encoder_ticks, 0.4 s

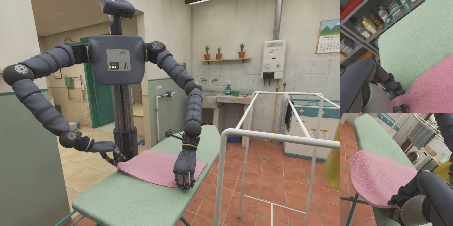R joints 70 31 -132 82 9 30 40, 383 -58 926, -6 34 -94, -16 93 34, 0, tips 15 34 126, 21 49 125, 4 48 126, -13 46 122, -28 90 109. L joints 43 30 -68 58 72 -31 -22, 606 186 896, 0 0 -100, -78 62 0, 15, tips 15 -17 124, 21 -46 124, 4 -49 125, -13 -47 122, -28 -49 109. Torso joints 936. Camera 1171 -5 1323, -94 26 -23, 27 96 -3
2839,2399,550,2984,2145,2392,2508,0,15,34,126,21,49,125,4,48,126,-13,46,122,-28,90,109,2538,2389,1279,2705,2864,1698,1798,15,15,-17,124,21,-46,124,4,-49,125,-13,-47,122,-28,-49,109,936

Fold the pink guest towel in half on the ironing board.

2839,2399,550,2982,2145,2393,2509,0,16,49,121,20,42,122,5,45,124,-13,46,122,-28,90,109,2537,2387,1280,2701,2868,1701,1793,0,15,-34,122,20,-42,123,4,-44,124,-12,-46,122,-28,-49,109,936
